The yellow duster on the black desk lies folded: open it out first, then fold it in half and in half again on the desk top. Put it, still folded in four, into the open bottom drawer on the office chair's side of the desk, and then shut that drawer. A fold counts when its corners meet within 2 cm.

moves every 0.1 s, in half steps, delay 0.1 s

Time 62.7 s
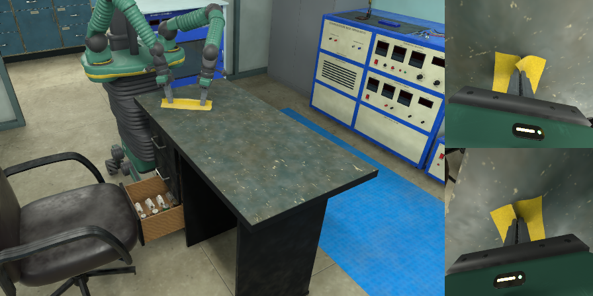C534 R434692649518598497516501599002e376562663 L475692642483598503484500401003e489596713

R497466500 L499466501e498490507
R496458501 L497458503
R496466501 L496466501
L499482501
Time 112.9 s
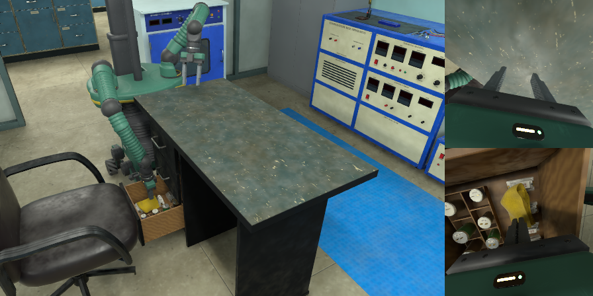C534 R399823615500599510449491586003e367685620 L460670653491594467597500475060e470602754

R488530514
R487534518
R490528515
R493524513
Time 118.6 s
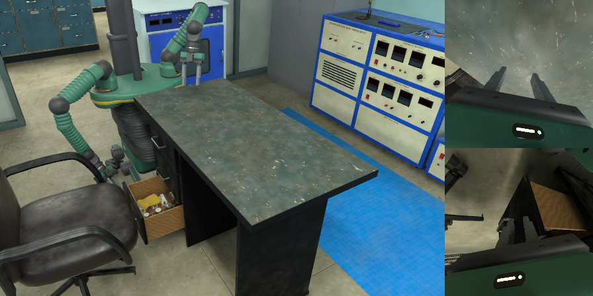C534 R364811615560575472542501591023e305685623 L460670653492594467597500475060e470602753

R577494549
R578494550
R577494549
R578494550e543526495
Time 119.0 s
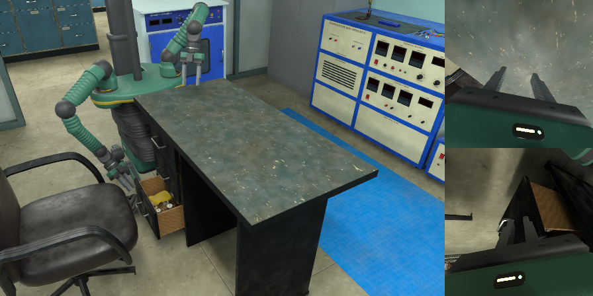C534 R377811622560575471542501591022e315689621 L460670653492594467597500475060e470602753

R577494549e540528498
R575494550e545528498
R567494544
R554494537
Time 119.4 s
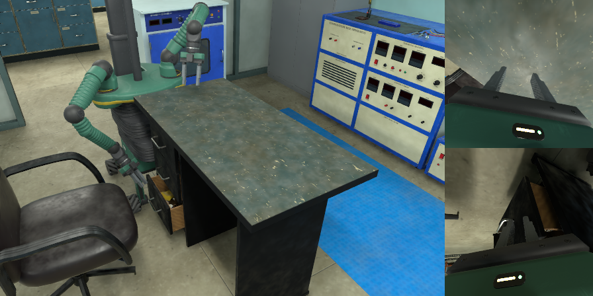C534 R392811631560575471542501591023e324695620 L460670653492594467597500475060e470602753

R540494528
R531494523
R528494521
R526494519
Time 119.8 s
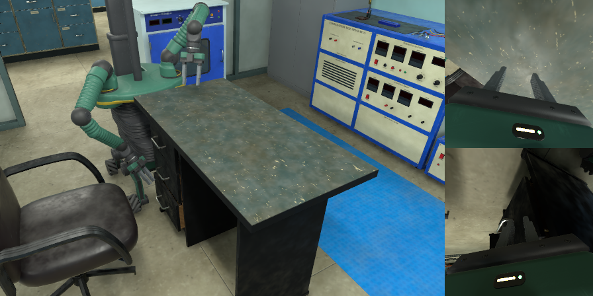C534 R400811636560575471542501591022e330697620 L460670653492594467597500475060e470602753

R517494515
hold
hold
hold
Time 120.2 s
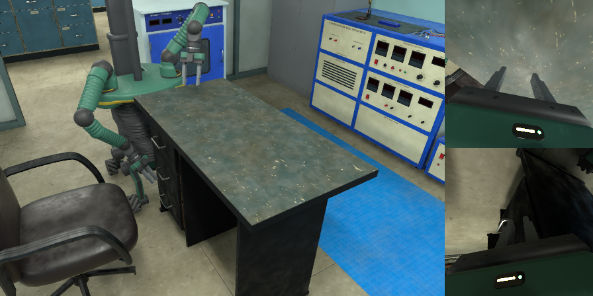C534 R403811637560575472542501591023e331698621 L460670653491594467597500475060e470602753

R507496507
R510496507
R510496507
hold
hold
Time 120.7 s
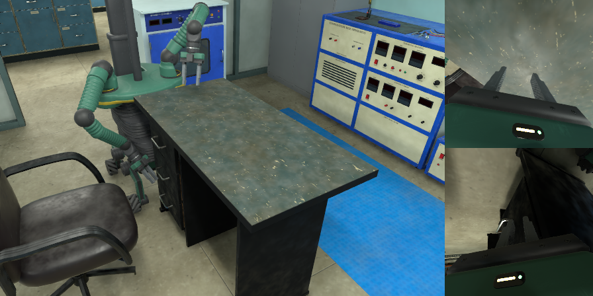C534 R403811638560575472542501591022e331698621 L460670653491594467597500475060e470602753

R489488494
R469480482
R457466475e456458489
R458454476
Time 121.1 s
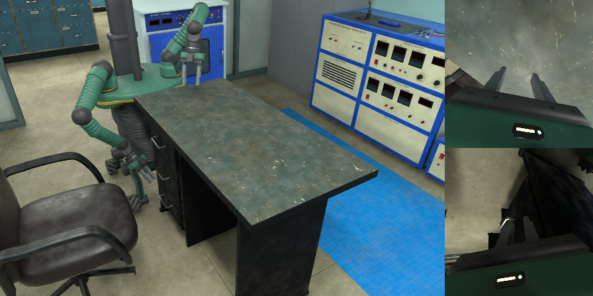C534 R398808635560575472541500591024e327693619 L460670653491594467597500475060e470602753

R467440479
R474430484
R476424487
R480428488
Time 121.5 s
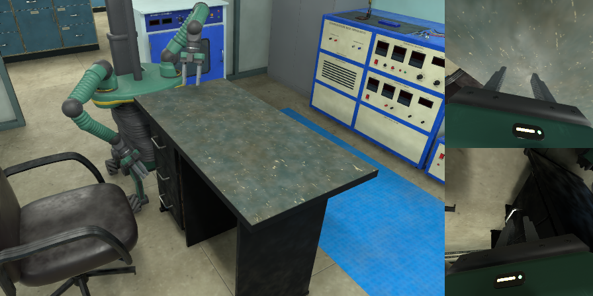C534 R392794631561575472541500591024e321679616 L460670653491594467597500475060e470602753

R487454493
hold
R500496500
hold
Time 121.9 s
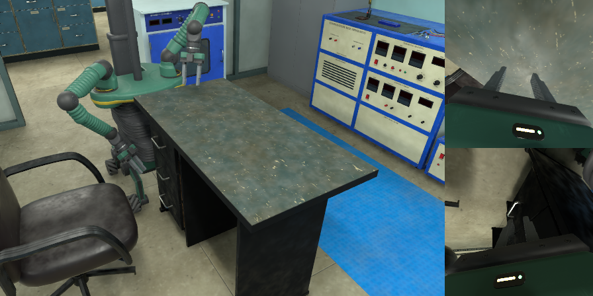C534 R390789630561575472541500591024e319674615 L460670653491594467597500475060e470602753

hold
hold
hold
hold
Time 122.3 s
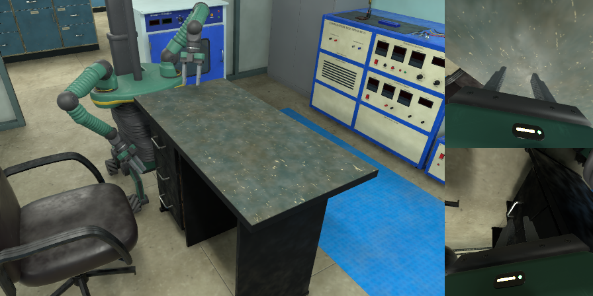C534 R390789630561575472541500591024e319674615 L460670653491594467597500475060e470602753

hold
hold
hold
hold
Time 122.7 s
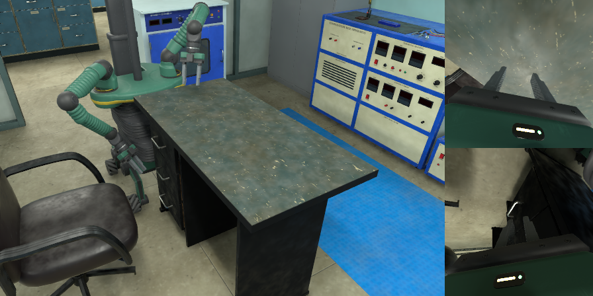C534 R390789630561574472541500591024e319674615 L460670653491594467597500475060e470602753

done
